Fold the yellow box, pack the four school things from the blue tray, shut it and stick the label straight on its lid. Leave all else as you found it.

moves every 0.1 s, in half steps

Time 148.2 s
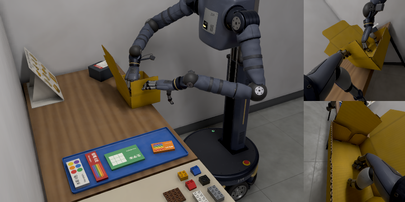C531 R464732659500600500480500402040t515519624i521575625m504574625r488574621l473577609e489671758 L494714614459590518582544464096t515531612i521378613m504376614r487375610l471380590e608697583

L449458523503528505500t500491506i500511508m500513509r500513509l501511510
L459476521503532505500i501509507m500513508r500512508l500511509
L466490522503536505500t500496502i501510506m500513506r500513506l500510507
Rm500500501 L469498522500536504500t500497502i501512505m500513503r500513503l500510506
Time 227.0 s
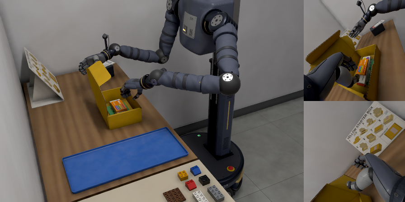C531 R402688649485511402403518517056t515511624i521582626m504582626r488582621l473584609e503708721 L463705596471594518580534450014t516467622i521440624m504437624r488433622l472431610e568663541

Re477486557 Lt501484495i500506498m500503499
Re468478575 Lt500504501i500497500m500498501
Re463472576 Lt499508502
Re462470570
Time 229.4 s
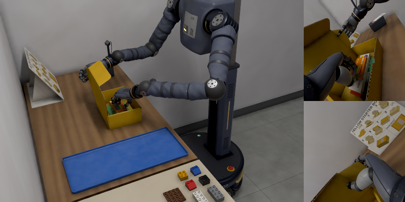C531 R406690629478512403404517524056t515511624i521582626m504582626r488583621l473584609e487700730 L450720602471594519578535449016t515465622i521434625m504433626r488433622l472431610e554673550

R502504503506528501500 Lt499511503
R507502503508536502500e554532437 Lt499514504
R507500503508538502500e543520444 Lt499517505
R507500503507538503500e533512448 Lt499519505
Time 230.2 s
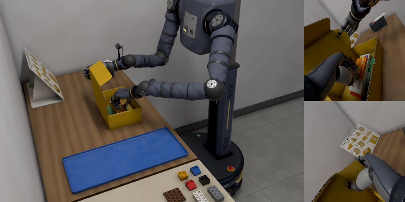C531 R409690632433519428428508569056t515511624i521582626m504582626r488583621l472585609e501707710 L449720602470594519578535449016t516465622i521434625m504433626r488433622l472431610e554674550

R521498496506524501500l500499501e518500462 Lt499527504
R532498494503514501500e525504477 Lt498528504
R540498491e528506492 Lt498529503
R542500487499498498500l502496501e525508503 Lt498529503
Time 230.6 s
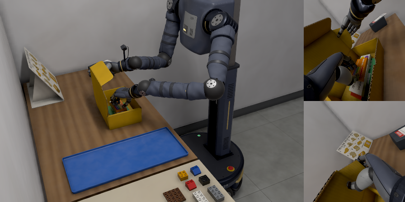C531 R415689632425520437437506577056t515511624i521582626m504582626r488583621l471588609e506708705 L449719603470594519578535449018t515467624i521434625m504433626r488433622l472431610e554673550

R541500483499490498500l503495501 L508536497t499530502
R540502484496480498500 Lt499531502
R538502485493472497500 Lt499532501
R532502484493468497500
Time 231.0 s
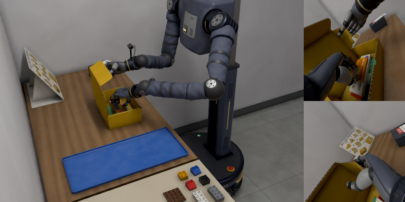C531 R425689629434519427427509568057t515511624i521582626m504583626r488584622l473584610e510709711 L449719603470593519578536449019t515468624i521434625m504433626r488433622l472431610e554673550

R526502478493466497500l501499500 Lt499533501
R521502470496470498500m500498499l500501499
R517502468496476498500l499502499e482496524 Lt499532501
R509502477496486498500i500497500m500497499e485498514 Lt499533501
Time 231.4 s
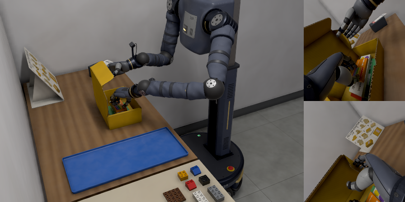C531 R431689624452516414414513550058t515511624i521584626m504584625r488583621l473584609e508709718 L449719603470593519578536449020t515470623i521434625m504433626r488433622l472431610e553673550

R501504490499494498500i500497499m499496499e494500506
Ri500497499
R497502495
R497502502t500504500i500495500m500496500r500496500l500495500 L511532495t499539499i500493500m500494499r500494500l500494500
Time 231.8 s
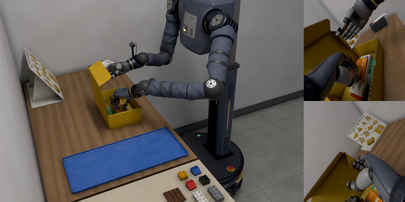C531 R432689623454516413413514548056t515511624i521582625m503582624r488583621l472585609e508709718 L449719603470593519578536449021t515470623i521434625m504433626r488433622l472431610e553674550

R503502538500498500500t500512500i500488501m501488501r500488500l500487500e495496551 L515500490t500548497i500485501m500486500r500488500l500486500
R509502577500494500500t500512500i500488501r500488500l500487500e496492598 L526466481t501550496i500485500m500485500r500488500l501487500
R518504581504484502500t500511500i500502500m500502500r500488500l500489500e494482618 L547446463t502536494r500490500l501491499
R528504563510476508500t500501500i500499500m500501500r500496500l500497500e488470615 L564432445t500492501l500496499
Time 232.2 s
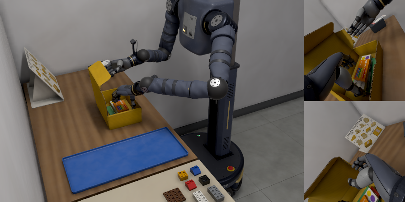C531 R433690635459517410411513543035t515522624i521572626m504572625r488570622l472571609e507708735 L454713599472594519579534449082t516517620i521419625m504419625r488420622l473417610e559669546

R524502534521472515500t501506499i500494499m500497500r500496500l500497500 L568436432506496501500t499478504r500497500
R516504511530472521500t500502500i500496500m500496500l500499500 L556444431513492499500t499477504
R511506498534472523500t500504500i500494500m500495500 L529462441530482495500t499484501
R508510495536472522500i500497500m500495500 L507478455543472494500
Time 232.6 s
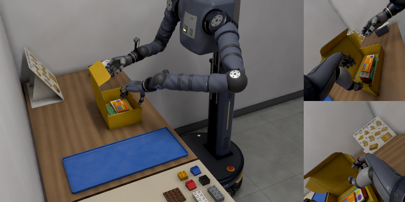C531 R439691639475530408403493524030t515526624i521570625m504572625r488567622l472569609e498699751 L466701585471592527583539459060t515493625i521418625m504418625r488418622l472415609e575659540

R508508495536472522500t501513497i499491498m500495499e439450539 L495486463551468494500
R511506495534470523500t500501500i500498500m500497500 L492486462551466494500
R515508493535470525500t500509498i500495499m500498499 L491488460551466494500
R513508491535472525500t499494501i500503501m500499500 L491492460551466494500
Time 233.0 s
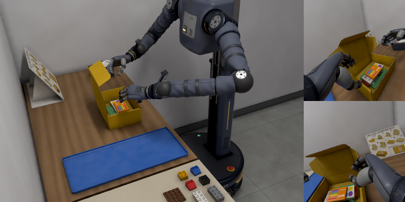C531 R441693638487550415404472498018t515532623i521564625m504567625r488567622l472569609e486689758 L464697578464578551590544497056t515489624i521418625m504418625r488417622l472415609e580661541

R513508491536472522500 L491494463551466494500
R513508491536472522500 L491492463551466494500
R513508491534470523500t500497501 L491492463551466494500
R515508493534470523500e450448499 L492492465550466497500
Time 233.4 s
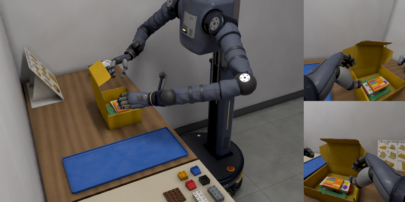C531 R445696637493569428414459469023t515528624i521566625m504566625r488567622l472569609e476679759 L462695570452556567588533535056t515489624i521418625m504418625r488417622l472415609e584665543

R513510491536472522500e451448494 L493492464550466497500
R515510490536472522500e455454486 L493492464551466494500
R517508489534472523500e458458482 L492490465551466494500
R517508489535472525500 L491490468551466494500
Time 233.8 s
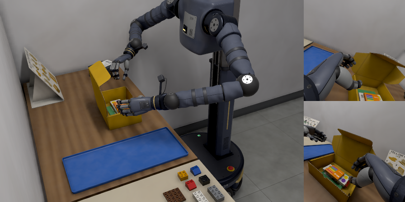C531 R448699636492584447431457442024t515527625i521566625m504566625r488567622l472569609e466669757 L460692562435532569575511565056t515489624i521418625m504418625r488417622l472415609e587667544

R516508488537470524500 L489490471551466494500
R514512484535472521500 L482492471546468494500e486482490
R509520470527478516500 L454494465533478496500e455482486
R504528457518484513500 L429492460516488499500e433488488
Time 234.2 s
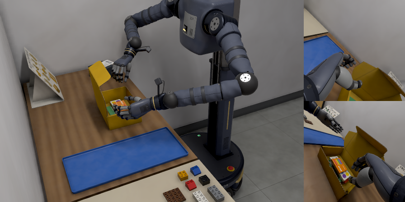C531 R451702632486593467452464420024t515527625i521566625m504566625r488567622l472569609e458663748 L454689555422512561559485579056t515489624i521418625m504418625r488417622l472415609e583664542

R501520468510492508500 L446496475506496498500
R500506488 L480500491
R503498501500500500500
hold
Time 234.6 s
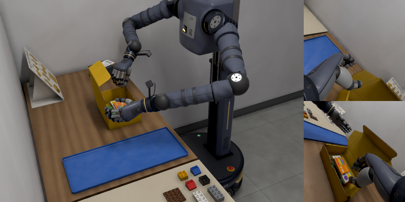C531 R451705628484594470456466417024t515527625i521566625m504566625r488567622l472569609e456663743 L447688551421511560557482580056t515489624i521418625m504418625r488417622l472415609e576663541

hold
hold
hold
R500502500
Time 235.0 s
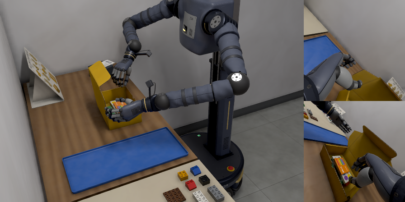C531 R451705628484594470456466417024t515527625i521566625m504566625r488567622l472569609e457663743 L447689551421511560557482580056t515489624i521418625m504418625r488417622l472415609e577663541

L503500501
L500502500
hold
hold
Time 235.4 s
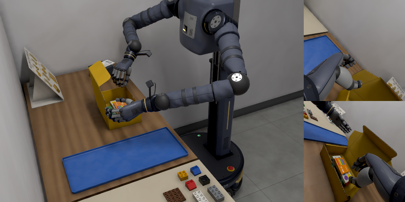C531 R451705628484594470456466417024t515527625i521566625m504566625r488567622l472569609e457663743 L447689551421511560557482580056t515489624i521418625m504418625r488417622l472415609e577663541

hold
R481518460500496500500t500492500i500508500m500508501r500509500l500508500 L469504529498494501500
R461534420500492500500t500488500i500512500m500512501r500512500l500511500 L437508557497490499500
R453542409500490500500m500511500r500511500 L430512557499492498500
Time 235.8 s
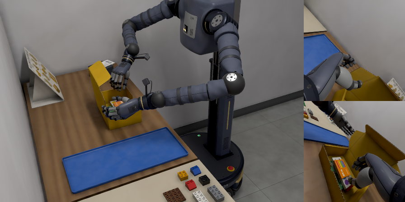C531 R447708620485594470458466416036t515521625i521572625m504572626r488573622l472575609e455665735 L440689557418512557555483582056t515489624i521418625m504418625r488417622l472415609e569663541

R458540420500492500500l500505500 L444512538
R478536450e498508449 L463506528
R496532479e505512478 L479500518
R502528496 L488498510
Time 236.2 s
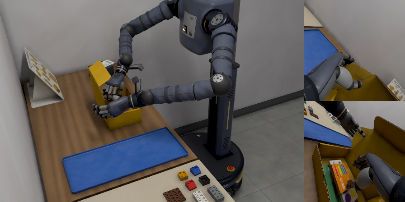C531 R442717608486594469461466414047t515516625i521578625m504578625r488579622l472580609e455667724 L431691563418512555553483583056t515489624i521418625m504418625r488417622l472415609e559664543

R500524500 L495500503500498500500
R498516501 L504500502497486499500
L509500504494472499500
L509500504493464497500
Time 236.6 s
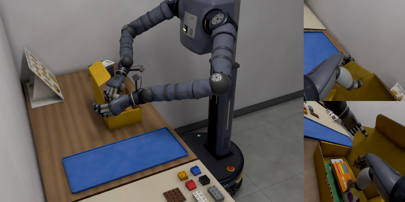C531 R442718608486594469461466414046t515517624i521578625m504578625r488579622l472580609e455668723 L431691564412513546544485589056t515489624i521418625m504418625r488417622l472415609e558664544

Rt501497500 L508498505493464497500
R497514499 L508498505493464497500
Rt501496501 L508500505493464497500
L508500505493464497500
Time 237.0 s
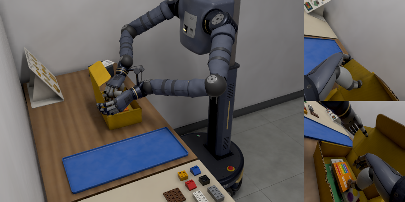C531 R442718608486594469461466414046t515517624i521578625m504578625r488579622l472580609e455668723 L433690564404517520518489598056t515489624i521418625m504418625r488417622l472415609e554667546

Rt501496501 L509498506493464497500
Rt501496501 L512498511493468497500
Rt501495501 L514500515496476498500l501500500
L520498523497486499500l501501501
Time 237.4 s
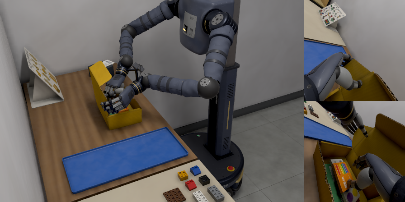C531 R442718608486594469461466414047t515516624i521578625m504578625r488579622l472580609e455668723 L437690565402520497495493600056t515489624i521418625m504418625r488417622l472414609e548673551

L525496532
L525498539501504502500e504504500
L521496541504510502500
L519496540504520502500l502503500
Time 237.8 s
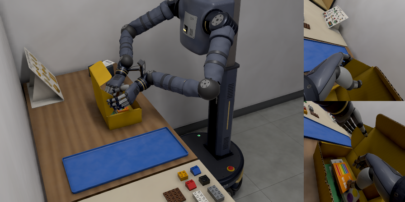C531 R442718608486594470461467414047t515516625i521578625m504578625r488579622l472580609e455668723 L443689572402520497496493600057t515489625i521417625m504418625r488416622l471412609e549674551

Rt501495500 L518500539507528503500
L514502536507534503500l502504500
L508502535507534503500r500502499l501503500
L500502538508532502500m500502500r500502499l500501500
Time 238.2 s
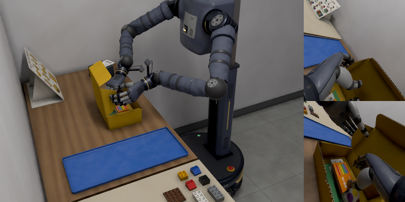C531 R442718608486594469461466414047t515516624i521578625m504578625r488579622l472580609e455668723 L446689581404517520518489598057t515489625i521417625m504416625r488417622l473417609e557671547

L492502536506526501500r500501500l499499500
L492502524503516501500l499498500
Rt501494501 Li500502501m500504500
Lm500504499
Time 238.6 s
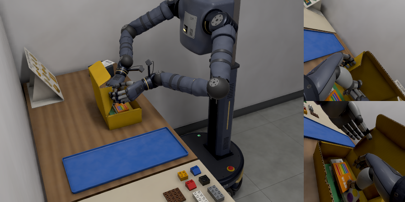C531 R442718608486594469461466414047t515516624i521578625m504578625r488579622l472580609e455668723 L445689587407516532530487594057t515489624i521417625m504416626r488418622l472415609e558670547

Li500502500m500504499
hold
Le507514507
Le518532517
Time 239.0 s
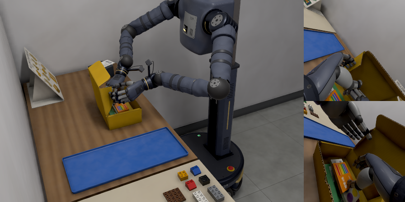C531 R442718608486594469461466414047t515516624i521578625m504578625r488579622l472580609e455668723 L445689586407516532530487594055t515489624i521418625m504419625r488418622l472415609e559671547

Le522542524
Le523546528
Rt501493500 Le524546530
Le522546534
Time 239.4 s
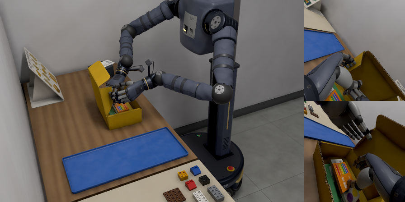C531 R442718608486594469461466414047t515516624i521578625m504578625r488579622l472580609e455668723 L445689586407516532530487594055t515489625i521418625m504419625r488418622l472415609e564681553

Lm501501501e521544536
Le515534531
Lm500500501
Li500499500m500501500
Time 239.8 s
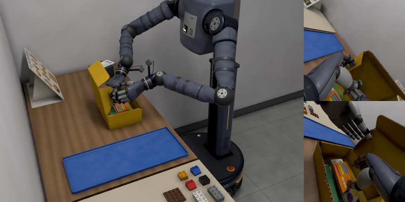C531 R442718608486594469461466414047t515516624i521578625m504578625r488579622l472580609e455668723 L445689587407516532530487594056t515489625i521418625m505418626r488418622l472415609e567687558

Rt501493501
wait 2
Re512522504
Re528546506 Lm499501499
Re539562506
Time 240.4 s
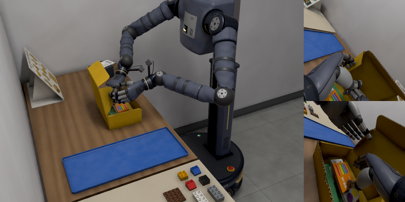C531 R442718608486594469461466414048t515515624i521578625m504578625r488579622l472580609e457671724 L445689586407516532530487594056t515489625i521418625m504418625r488418622l472415609e567687558

Re545566504
Re548566500
Re553564497
Re555562493
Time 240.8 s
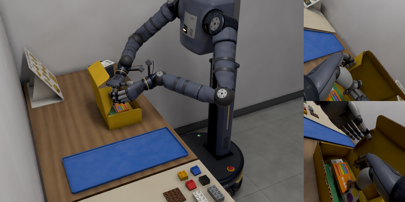C531 R442718608486594469461466414048t515515624i521578625m504578625r488579622l472580609e466683723 L445689587407516532530487594056t515489625i521418625m504418625r488418622l472415609e567687558

Rt501493500e559560488 Lm500500501
Re561558485
Re564554481
Re550540485
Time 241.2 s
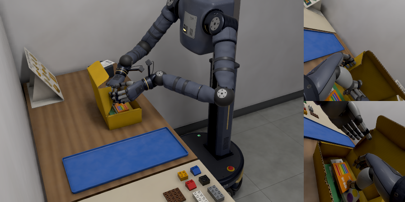C531 R442718608486594469461466414048t515515624i521578625m504578625r488579622l472580609e479696719 L445689587407516532530487594056t515489625i521418625m504417626r488418622l472415609e567687558

hold
hold
R503480508t500492501 L527498471502502499500t500497500i500503500m500504500r500503500l500504500
R506446520496500498500 L557494440503506501500t500495500m500502500
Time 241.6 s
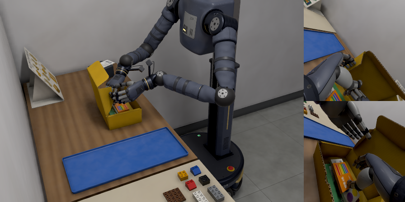C531 R442717609487594470461467414051t516512625i521578625m504578625r488579622l472580609e479696719 L447689584407516533530486594055t515489625i521418625m504418626r488418622l472416609e570686556

R511430555484500489500t500499500 L566494422504520502500t501488499i500506500m500503499r500503500
R519440592474500478500t500505500 L557494426503532505500t501489499i500506500m500503499
R518450614468498473500t500507499 L527494445495538510500t501489498i500507499m500505499
R511454614466498469500 L497494466483538518500t499506500i500499500m500501500e524486497
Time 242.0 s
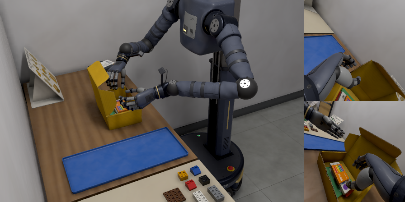C531 R446703625499589454456459420051t515512625i521578625m504578625r488579622l472580609e481694739 L459688570415512551550488586038t516477624i521425625m504422625r488421622l472419609e587671546

R488460593463498464500 L478496476477538520500t499508501e502532522
R463466569459498462500e516474573 L472500478476536518500e484574549
R444468557456498461500e524500530 L469502474477536517500i500498500e464590563
R437468554455500460500e526520500 L468500476477536520500e440576558
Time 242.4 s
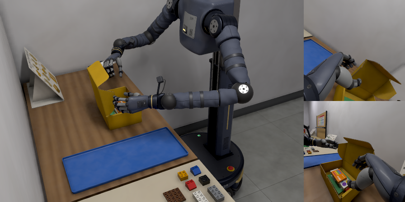C531 R440694641521570431445451433048t515515624i521578625m504578625r488579622l472580609e485690756 L454687565430512571572510569047t515484624i521422625m504422625r488421622l472419609e584683555

R434468552454500458500 L464494480475536521500e419546540
R433470548453498459500 L460490483475538521500e406518520
R426472526460498467500 L461490480475538521500e396496507
R418478498471500473500 L463492479478536521500e390478499
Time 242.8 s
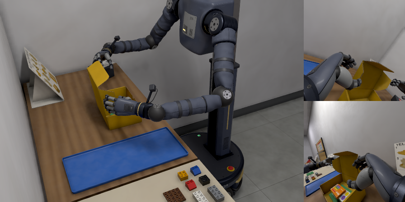C531 R426687649537535414430449449048t515515624i521578625m504578625r488579622l472580609e487695748 L446685561450518585584533543048t515484624i521422625m504422625r488421622l472419609e564689560

R411486464483500485500 L463492479477536520500
R408494442 L464492480477536520500
R437498453 L477494486484524512500
R475500480
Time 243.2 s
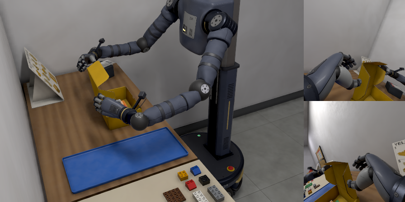C531 R408684640540526412427451452048t515515624i521578625m504578625r488579622l472580609e475692730 L440684558468525591586549516048t515484624i521422625m504422625r488421622l472419609e540679559

hold
hold
hold
L497502499500500500500
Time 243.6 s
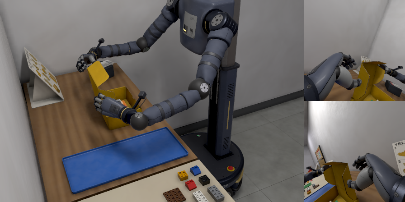C531 R408684640539526412427451453048t515515624i521578625m504578625r488579622l472580609e475691730 L440684558468526591586549516048t515484624i521422625m504422625r488421622l472419609e540678559

R497504499
R498502501
hold
hold
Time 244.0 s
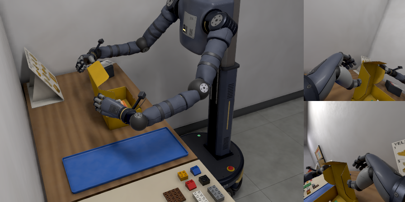C531 R408685640539526412427451453048t515515624i521578625m504578625r488579622l472580609e475691730 L440684558469526591586549515048t515484624i521422625m504422625r488421622l472419609e540678559

hold
R505498478 L490500521
R512494456 L478498543
R518492450 L473498551
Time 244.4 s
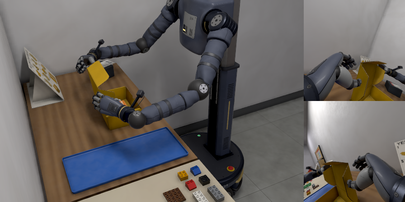C531 R409684635540526412427451452048t515515624i521578625m504578625r488579622l472580609e475692728 L438684562469526591586549515048t515484624i521422625m504422625r488421622l472419609e540680561

R516496454 L475498547
R516500459 L480500543
R516500466500502500500 L486500537
R524504475t500500501e510508501 L497502535
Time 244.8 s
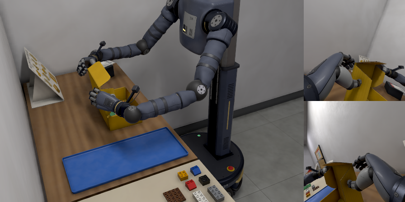C531 R412683627539526412427451453048t515515624i520578625m504578625r488579622l472580609e475693724 L433684571469526591586549515049t514485624i521422625m504422625r488421622l472419609e539682564

R532508487499500503500t500501501i501500500 L507504533499500503500t501499500
R537512502499500506500 L523508525499500506500
R541512512497500507500 L535512518497500507500e539522499
R539512516497500507500 L541514516497500507500e544522498
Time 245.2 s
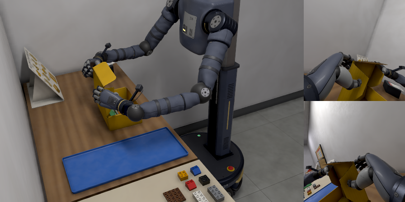C531 R420686626538527411428448453048t514516625i521579625m504578625r488579622l472580609e480696727 L437686577468527591584552514048t515485624i521422625m504422625r488421622l472419609e545687565

R537514514497500507500t501500500 L540514515498500508500t501499500e543522504
R536520515495500510500 L539518516498500511500
R535524513495500515500 L536522515497500514500
R532526513495500515500i500498500 L533524514495500515500i500502500
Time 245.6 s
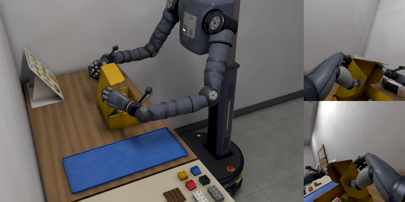C531 R427690630535527411433441455048t515516625i521579625m504578625r488579622l472580609e488701730 L446689580466526590580559513048t516484624i521420625m504422625r488421622l472419609e553692567

R530528509495498515500t500499499 L530528514494502516500
R527532509494498513500i499498500 L529532512494502513500
R521534508493500512500i499498500 L525536510496500512500i500503500
R519536507494500513500i499498500 L523538509496500512500t499500500
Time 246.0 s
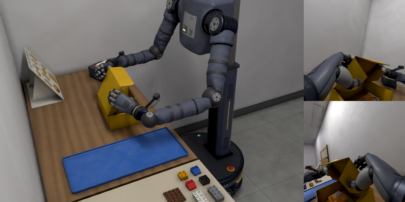C531 R433696632533527410439433458048t515515624i521579625m504578625r488579622l472580609e495704728 L452696582463526589573567510048t516484624i521420625m504422625r488421622l472419609e557696571

R519538507496500512500i500498500 L520540509496500512500
R516540506496500512500 L517542508494500513500i499504500
R515540505496500512500 L513540506494500513500
R508524502496500509500t499500501 L507526503498500508500t499500500i499504500
